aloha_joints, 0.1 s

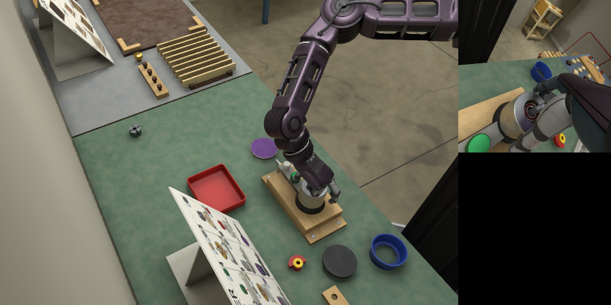R joints 85 48 -114 82 132 -64 -101, 448 -190 99, 0 -1 -100, -45 89 -1, 81, tips 13 -10 103, 20 86 105, 5 87 105, -8 34 50, -18 34 46. Torso joints 798. Base. Camera 873 152 861, -31 -54 -78, -87 50 0
[1.489, 0.842, -1.989, 1.430, 2.301, -1.117, -1.770, 1.00, 0.013, -0.010, 0.103, 0.020, 0.086, 0.105, 0.005, 0.087, 0.105, -0.008, 0.034, 0.050, -0.018, 0.034, 0.046, 0.798, 0.000, 0.000, 0.000]

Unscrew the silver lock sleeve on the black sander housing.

[1.520, 0.988, -2.049, 1.641, 2.230, -0.734, -1.317, 1.00, 0.013, -0.008, 0.104, 0.020, 0.087, 0.105, 0.005, 0.087, 0.105, -0.008, 0.035, 0.053, -0.018, 0.033, 0.047, 0.801, 0.000, 0.000, 0.000]
